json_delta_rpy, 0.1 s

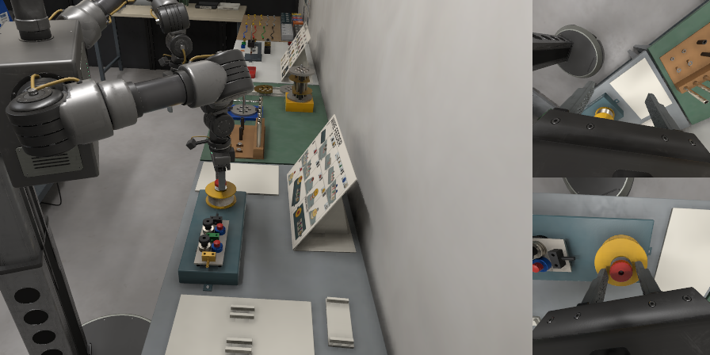R 462 34 979, 0 0 -100, 9 100 0, 49. L 400 294 1137, 0 0 -100, 95 32 0, 90. Camera 211 -1031 1705, 30 78 -54, 94 -33 4

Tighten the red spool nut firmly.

{"right": {"position": {"x": 0.1, "y": -0.2, "z": -0.3}, "rotation": {"roll": 0.0, "pitch": 0.0, "yaw": 10.9}}}
